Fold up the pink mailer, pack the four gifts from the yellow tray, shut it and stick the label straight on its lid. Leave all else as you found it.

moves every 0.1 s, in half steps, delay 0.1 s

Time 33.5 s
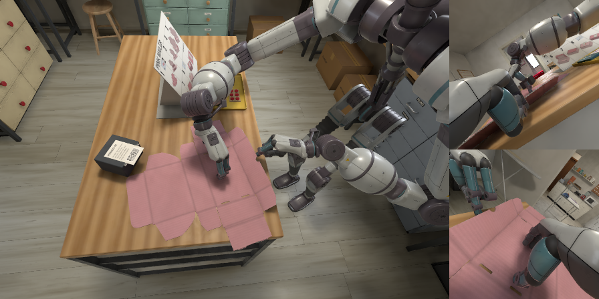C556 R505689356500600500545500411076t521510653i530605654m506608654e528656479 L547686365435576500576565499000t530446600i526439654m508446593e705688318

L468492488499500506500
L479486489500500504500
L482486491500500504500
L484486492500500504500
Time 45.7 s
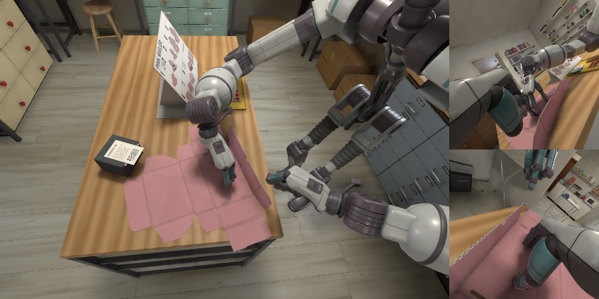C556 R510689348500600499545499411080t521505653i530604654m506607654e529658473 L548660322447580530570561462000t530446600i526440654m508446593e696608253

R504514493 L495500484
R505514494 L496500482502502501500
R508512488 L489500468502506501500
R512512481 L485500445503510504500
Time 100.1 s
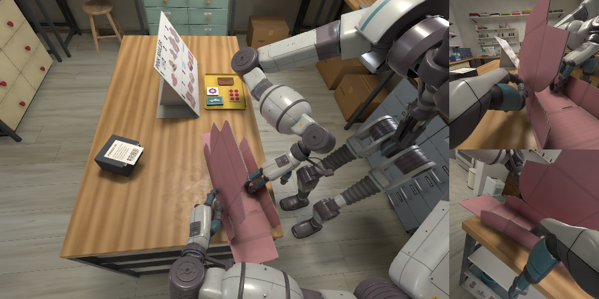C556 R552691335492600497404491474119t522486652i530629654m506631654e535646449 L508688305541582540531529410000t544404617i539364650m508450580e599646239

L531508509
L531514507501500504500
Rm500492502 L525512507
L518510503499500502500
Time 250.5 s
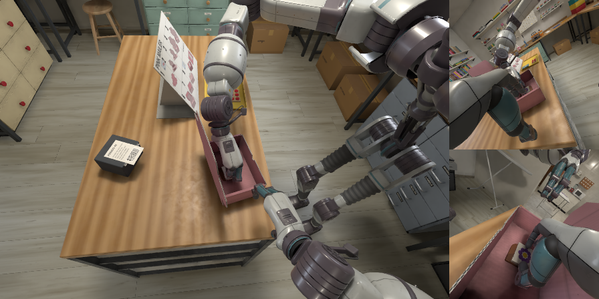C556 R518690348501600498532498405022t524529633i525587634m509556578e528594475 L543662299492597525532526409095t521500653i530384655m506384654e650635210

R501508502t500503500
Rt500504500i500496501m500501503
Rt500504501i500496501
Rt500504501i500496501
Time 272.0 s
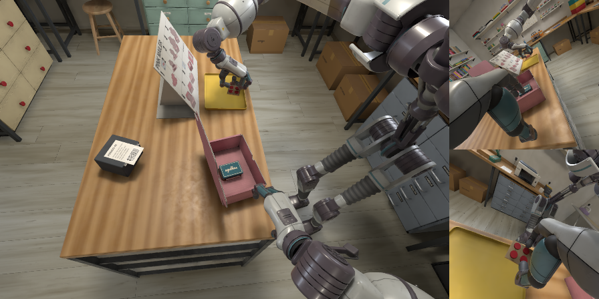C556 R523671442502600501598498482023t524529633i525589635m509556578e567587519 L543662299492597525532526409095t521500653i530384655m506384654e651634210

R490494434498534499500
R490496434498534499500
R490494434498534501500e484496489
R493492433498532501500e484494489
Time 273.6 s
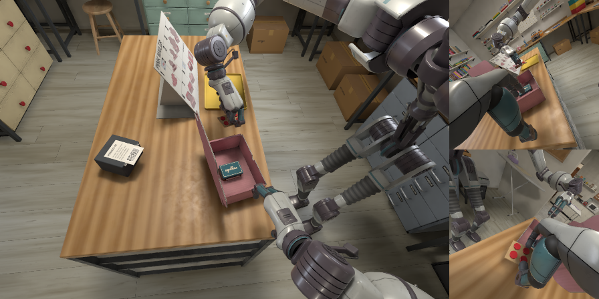C556 R516664388502600499548498412023t524529633i525589635m509556578e551585506 L543662299491597524532526409095t521500653i530384655m506384654e650634210

R495502405498520501500
R500504404498518501500e452492444
R505508406498514501500e451490440
R509510409
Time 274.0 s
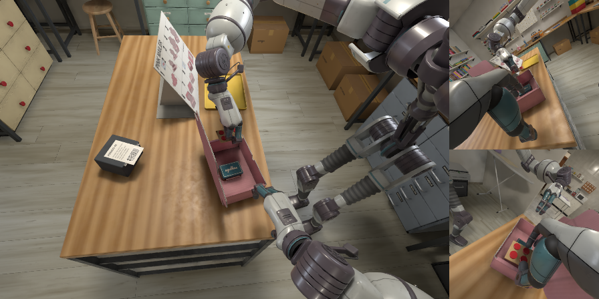C556 R516664370502600499535498406023t524529633i525589635m509556578e541584495 L543662299492597524532526409095t521500653i530384655m506384654e650635210

R513522416
R512534426
R508550446
R504558466
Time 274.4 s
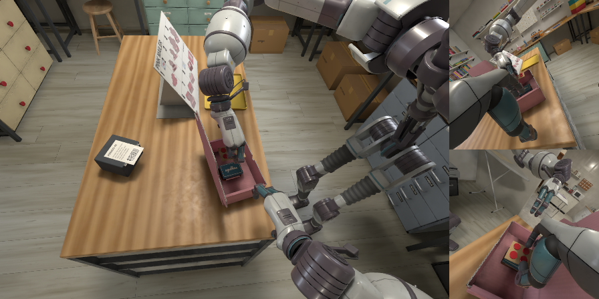C556 R518668353501600499532498405023t524529633i525589635m509556578e532584482 L543662299492597524532526409095t521500653i530384655m506384654e650635210

R501558484
R501554496
R499538502
R503528503
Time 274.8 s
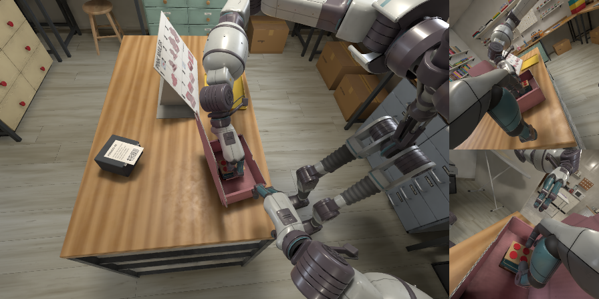C556 R518679348501600498532498405023t524529633i525589635m509556578e529589476 L543662299492597525532526409095t521500653i530384655m506384654e650635210

R502520499
R502520499
R500518500
R498516501
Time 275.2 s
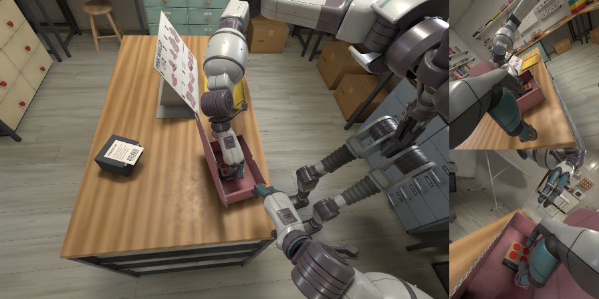C556 R519684348501600498532498405023t524529633i525589635m509556578e528592476 L543662299492597525532526409095t521500653i530384655m506384654e650635210

hold
R500504500
hold
hold
hold
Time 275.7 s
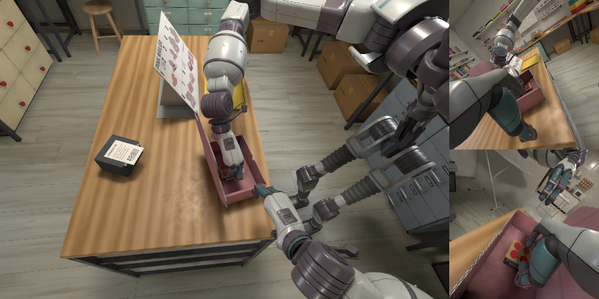C556 R518686348501600498532498405023t524529633i525589634m509556578e528593476 L543662299492597525532526409095t521500653i530384655m506384654e650635210

R500500500t499502500i500498500
R502496501t500500501i500499500
R502492501t500499500i500501500e500486500
R499486502e502484501
R500480500t500498500i500502500e501486502
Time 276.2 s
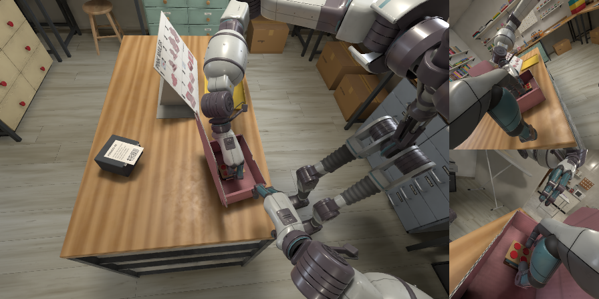C556 R519685348501600498532498405024t524528633i525589635m509556578e529592476 L543662299492597525532526409095t521500653i530384655m506384654e650635210

R502476501t500494503i499505504m500499506
R503458503t498491508i498504507m500498509
R502434507t496494507i498505507m500498509
R503424520t499497504i499503504m500500507
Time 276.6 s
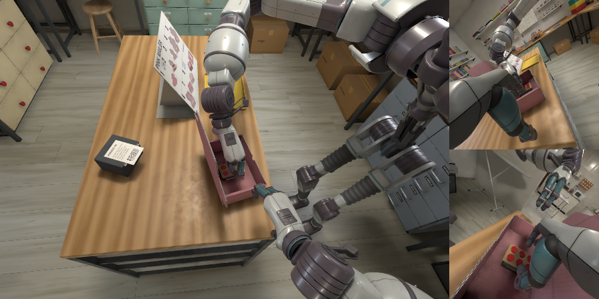C556 R519678349501600498532498405033t523521639i523595640m509554586e529589477 L543662299492597525532526409095t521500653i530384655m506384654e651635210

R503426530m500501505
R501450523t501499501
R501480511m500500502
hold
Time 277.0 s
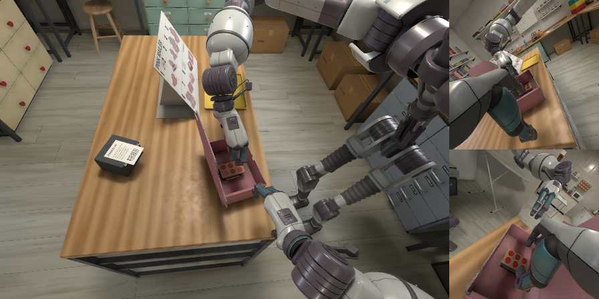C556 R520666353500600498532498405036t522519642i523597643m509555592e533584483 L543662299491597525532526409095t521500653i530384655m506384654e651634210

hold
hold
Ri500502501m500500501
Rt501493506i501509508m499502514
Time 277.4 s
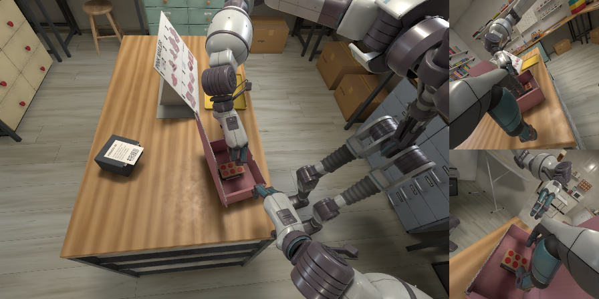C556 R519666353501600498532498405036t522519642i523597643m509554593e533584483 L543662299492597525532526409095t521500653i530384655m506384654e650635210

Rt501482510i503521511m498514538
Rt495475509i504522509m497549555
Rt499477504i506516503m498565544
Rt501488500i505507499m499551518
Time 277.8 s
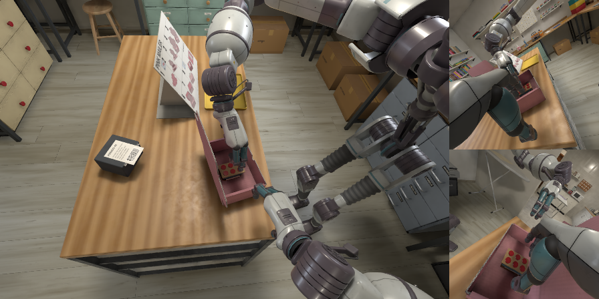C556 R519666353501600498532498405088t520496653i526623655m506586646e533584483 L543662299492597525532526409095t521500653i530384655m506384654e650634210

Rt501494499i503505499m500527501
Rm500514499
hold
hold
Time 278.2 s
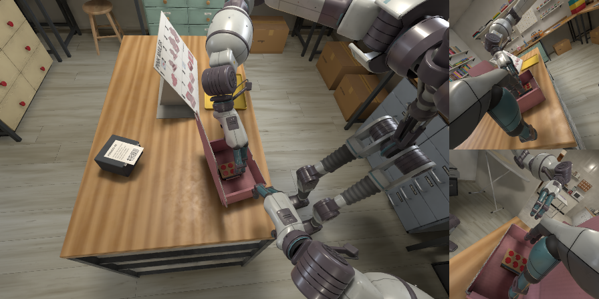C556 R519666353501600498532498405119t521486652i530627655m506628654e533584483 L543662299492597525532526409095t521500653i530384655m506384654e650634210

R496496505499498502500t500502501i500499500m500496500 L498496501499502502500t500499500i500503500m500502500
R491490510498494501500t500505501i500495500m500492500 L493492502499506504500t500496500i500506500m500506500
R485480521494488505500t500508501i500493500m500490500 L486484506498514508500t500492500i500509500m500509500
R481472528492482506500t500510501i500495499m500490500 L481480509495518509500t500490500i500510500m500510500
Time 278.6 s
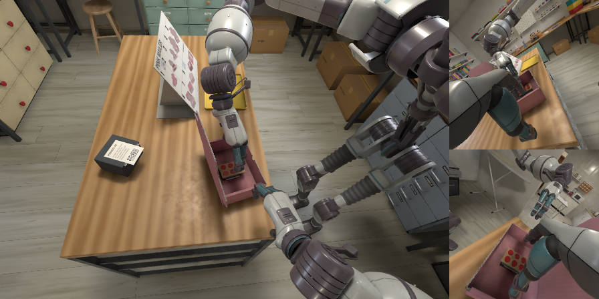C556 R518665354500600497535497406112t521489652i530620656m506624654e533584484 L542661299491597524529526408088t521497653i530389654m506388654e650635210

R477466535491476508500t501511501i500496498m500490500 L474472509495522511500t500489500i500510500m500510500
R473466540491474508500i500495499m500489500 L474466509494524513500t500490500i500510500m500511500
R471464541491472508500t500505499i500493500m500489500e518498524 L472464508496526513500t500491500i500510500m500511500
R471462541491472508500t500507499i500491500m500489500e516496522 L474466511494526513500t500491500i500511500m500511500
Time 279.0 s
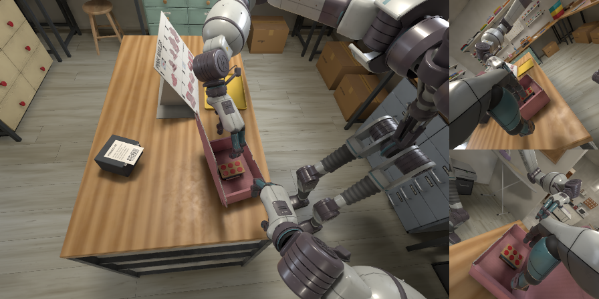C556 R513658361495599490550494414090t522501654i530613655m506610654e537585490 L537655301486596523512525404061t521484653i530402655m506402654e641636212

R468462543491472508500t500509500i500490500m500490500e515496519 L473466513494526513500t500491500i500505500m500505500
R468466545491474508500t500510500i500489500m500490500 L473468513493526515500t500491500i500505500m500505500
R468462545489474507500t500510500i500489500m500489500 L471466512494526515500t500498500m500502500
R470460543491474508500t500510500i500489500m500489500 L469468512494526513500t501489497i500511498m500507499
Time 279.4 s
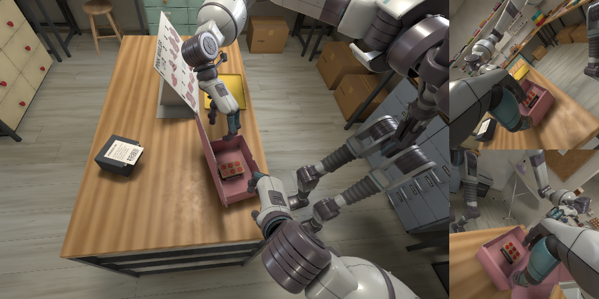C556 R507650370492598482566492425065t522512654i530600655m506596654e540585494 L532649303480595522491521403042t521473654i530411655m506411654e630636216

R470460543491472510500t500510500i500490500m500495500 L469466512494526513500t500499500i500501500m500501500
R467462540491472510500t500510500i500495500m500497500 L471468512494526513500t500493499i500503500m500502500
R464468531491472508500t500499500 L467472511494526513500t500503501i500496501m500498501
R459474519491474508500t500507499i500493499m500495500 L458478506494524513500
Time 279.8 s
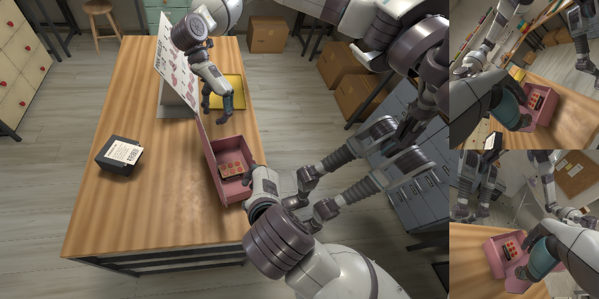C556 R501642378490596473580491440044t522525654i530589655m506588654e543585497 L526642305476594523472516405032t522468653i530416654m506414654e619635220

R453484505491474508500t500501500i500498500m500499500 L451484504496524513500m500499500
R449494495491474508500t500505500 L448492501496524513500
R454506486493476508500e470502462 L452504507494522513500
R466518480494482507500e471502464 L463518512495518511500e461498520
